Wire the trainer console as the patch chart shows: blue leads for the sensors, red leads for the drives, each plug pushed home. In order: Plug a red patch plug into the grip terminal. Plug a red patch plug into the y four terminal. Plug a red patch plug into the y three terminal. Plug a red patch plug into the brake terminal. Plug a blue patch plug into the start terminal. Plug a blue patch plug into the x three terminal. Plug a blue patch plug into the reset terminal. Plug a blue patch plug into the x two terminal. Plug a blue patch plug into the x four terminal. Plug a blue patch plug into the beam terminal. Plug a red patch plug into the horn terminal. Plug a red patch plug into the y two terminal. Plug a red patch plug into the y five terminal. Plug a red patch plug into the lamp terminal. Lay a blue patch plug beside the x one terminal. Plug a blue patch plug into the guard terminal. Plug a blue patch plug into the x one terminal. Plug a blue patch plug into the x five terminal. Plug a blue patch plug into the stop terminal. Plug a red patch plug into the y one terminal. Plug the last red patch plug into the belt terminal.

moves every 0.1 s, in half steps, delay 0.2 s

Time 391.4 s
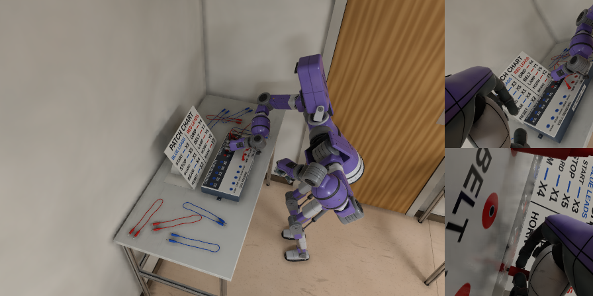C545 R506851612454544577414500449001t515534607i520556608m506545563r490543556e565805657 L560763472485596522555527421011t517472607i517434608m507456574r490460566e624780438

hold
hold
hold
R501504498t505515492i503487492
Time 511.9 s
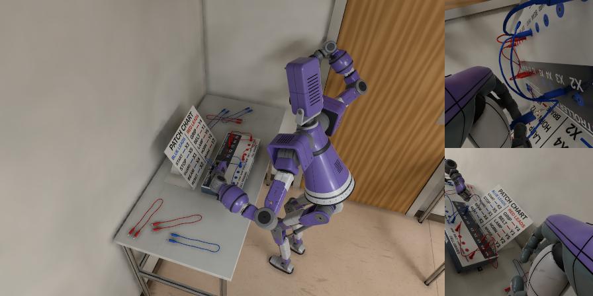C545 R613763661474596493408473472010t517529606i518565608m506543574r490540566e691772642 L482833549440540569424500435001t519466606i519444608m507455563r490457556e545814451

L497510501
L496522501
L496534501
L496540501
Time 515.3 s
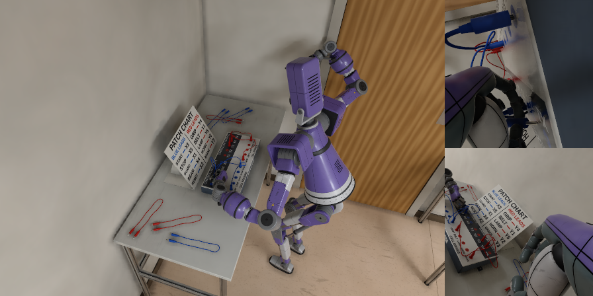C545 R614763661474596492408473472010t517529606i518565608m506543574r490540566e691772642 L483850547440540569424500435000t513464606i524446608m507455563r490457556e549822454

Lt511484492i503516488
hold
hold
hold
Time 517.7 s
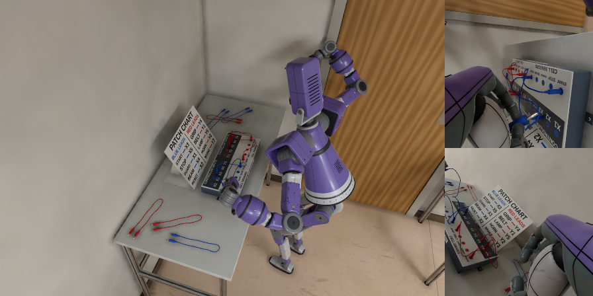C545 R613763661474596493408473472010t517529606i518565608m506543574r490540566e691772642 L498821499449569550430501428000t517465606i519445609m507455563r490456556e569810442

L506610483489496490500e513514506
L505596491492498493500e508514507
L505580497495498496500e504514508
L503566499
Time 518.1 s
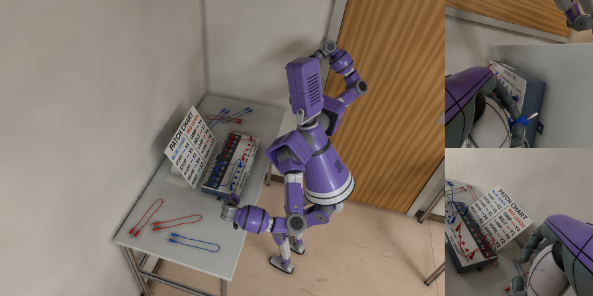C545 R613763661474596493408473472010t517529606i518565608m506543574r490540566e691772642 L500844491454578543432500426000t517465606i519445609m507455563r490456556e574812443

L500554500497500497500t502483490i504518487
L498546499496500494500t501484491i503516488
L497536501t501489495i503512492m500499499r500500499
L500530500t500492496i501509494
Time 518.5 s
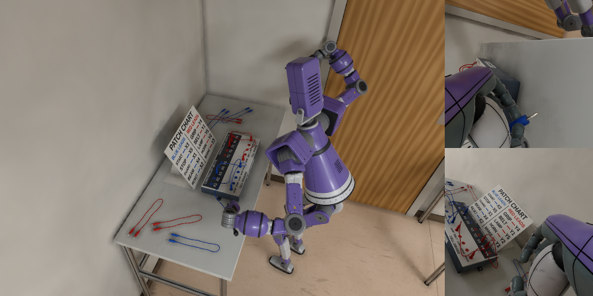C545 R613763661474596493408473472010t517529606i518565608m506543574r490540566e691772642 L501859491456580541433500426000t517465606i519445609m507455563r490456556e575815444

L502524501
L502518501i502510494
L502514501498500499500
Lt503490496i503512493m500501501r500500501
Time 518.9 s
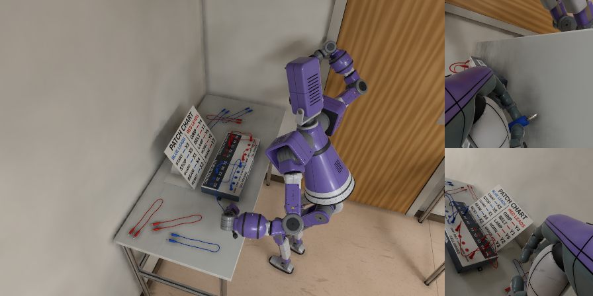C545 R613763661474596493408473472010t517529606i518565608m506543574r490540566e691772642 L501866491457581540433501426001t515465606i518445609m507454562r490456555e573816445

L501506498t503489495i503513491
Lt504487494i504515490
Lt504485493i504516489
Lt505484492i504517487
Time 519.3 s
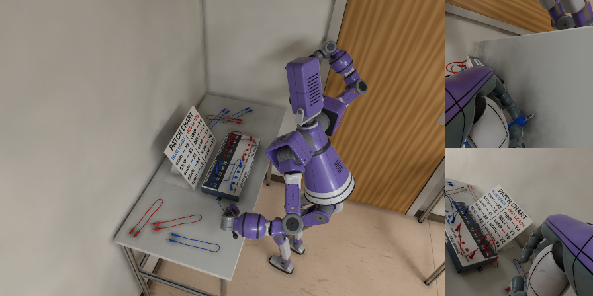C545 R613763661474596493408473472010t517529606i518565608m506543574r490540566e691772642 L501867491457581539433500426000t514465606i518445609m507455563r490456556e573817445

L500500500t505483491i504518486
hold
Li504518487
hold
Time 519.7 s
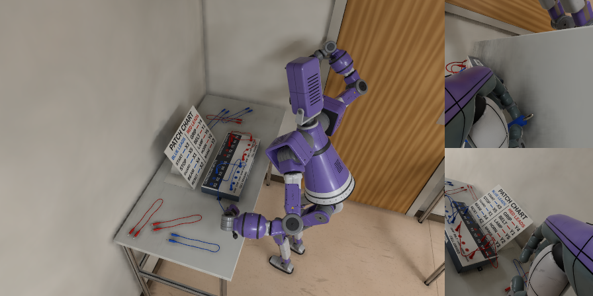C545 R613763661474596493408473472010t517529606i518565608m506543574r490540566e691772642 L501867491457582539433500426000t514464605i519445609m507455563r490456556e573817445

hold
L500500500
hold
hold
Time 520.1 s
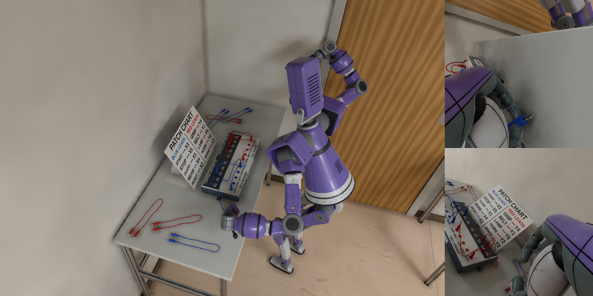C545 R613763661474596493408473472010t517529606i518565608m506543574r490540566e691772642 L501867491457582539433500426000t514464605i519445609m507455563r490456556e573817445

hold
Lt503489495i502512492
Lt501497499i501503498
Lt500501500i500499500
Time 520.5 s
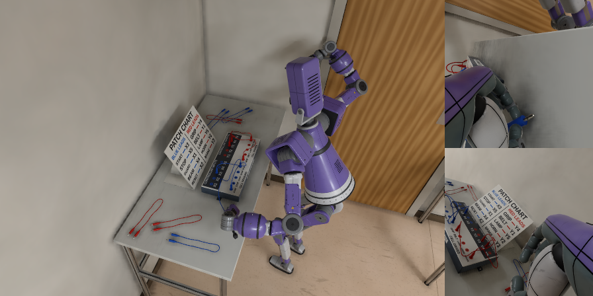C545 R613763661474596493408473472010t517529606i518565608m506543574r490540566e691772642 L501867491457582539433500426000t514464605i519445609m507455563r490456556e573817445

Lt500502500i498498500
Lt500503501i499498500
Lt500503501i499498500
Lt501507500i499491499m500501503r500501502
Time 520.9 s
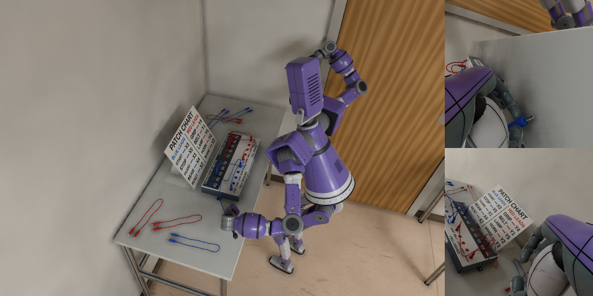C545 R613763661474596493408473472010t517529606i518565608m506543574r490540566e691772642 L501867491457582539433500426002t513466606i519443609m507455563r490456556e573817445

Lt502506500i499492499m500501506r500501505
Lt503503500i499495499m500500506r500501505
Lt503499500m500500506r500501505
Lm499500505r500501504
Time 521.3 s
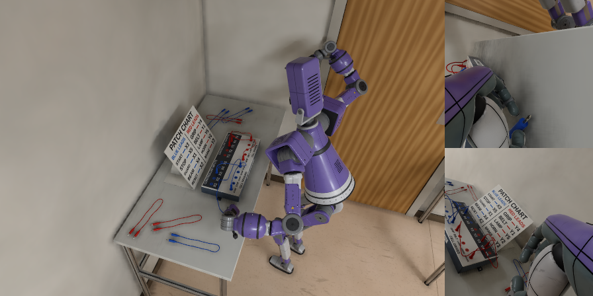C545 R613763661474596493408473472010t517529606i518565608m506543574r490540566e691772642 L501867491457581539433500426012t515473606i518435608m507456567r490457559e573817445

Lm499500504r500502504
L498498499497500497500
L495490503491500490500r500501502
L492484506481500481500m500500501
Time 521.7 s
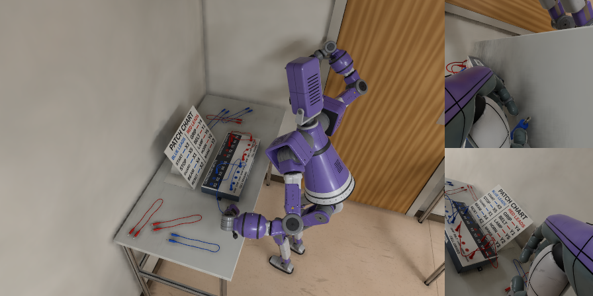C545 R613763661474596493408473472010t517529606i518565608m506543574r490540566e691772642 L501867491457582539433500426011t517472606i517435608m506456573r490459565e573817445

L488478511474500472500
L485476514471500467500
L482474515469500462500
L484478516467500461500
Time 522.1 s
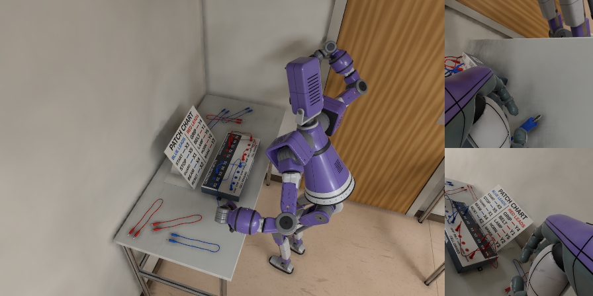C545 R613763661474596493408473472010t517529606i518565608m506543574r490540566e691772642 L500864492470592527433500426011t517471606i517434608m506457574r490460566e566812443

L482478517464500458500
L482478517463502460500e381410527
L482480515466502463500
L485482512469500466500
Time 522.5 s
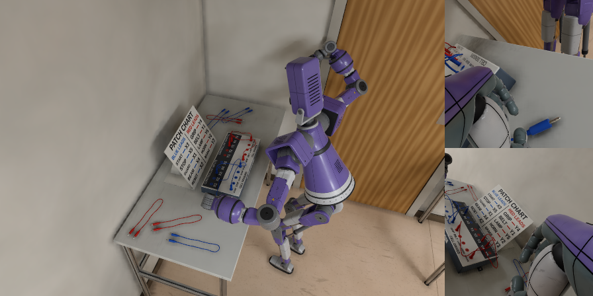C545 R613763661474596493408473472010t517529606i518565608m506543574r490540566e691772642 L497860494498600503433501426011t517471606i517434608m506457574r490460566e545800444

L485484508470498469500e387368584
L484492509470498469500e392392607
L487500513474500472500e414444604
Re503498499 L491502514481502477500e443484582
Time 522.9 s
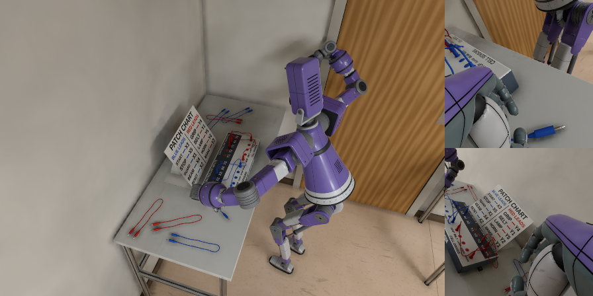C545 R613763661475596493408474472010t517529606i518565608m506543574r490540566e691772642 L495856495521596481433500426011t517471606i517434608m506457574r490460566e522776456

L496502507488500485500
hold
L500500500
hold
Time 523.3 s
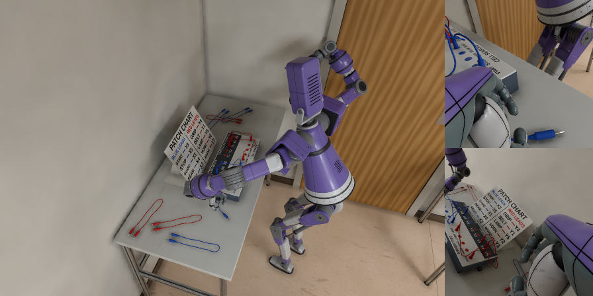C545 R613763661474596493408473472010t517529606i518565608m506543574r490540566e691772643 L494856497535588469433500426011t517471606i517434608m506457574r490460566e508769473

hold
L508502494500504500500
L518506485500510500500
L525516477500516500500
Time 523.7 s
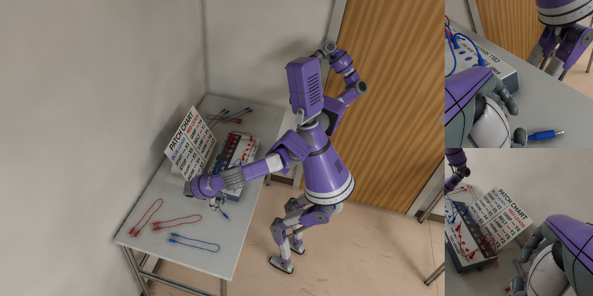C545 R613763661474596493408473472010t517529606i518565608m506543574r490540566e691772643 L494856497535588469433500426011t517471606i517434608m506457574r490460566e508769473

L526526473501518503500
L522538478502518501500
L511544487500514500500
L501538496
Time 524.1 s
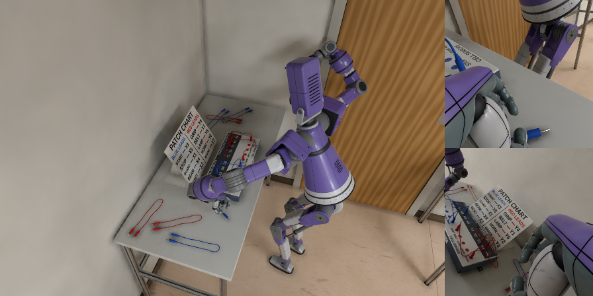C545 R613763661474596493408473472010t517529606i518565608m506543574r490540566e691772643 L499860492530589466425500434011t517471606i517434608m506457574r490460566e510769471

L499528502
L499520502
L499514502
hold
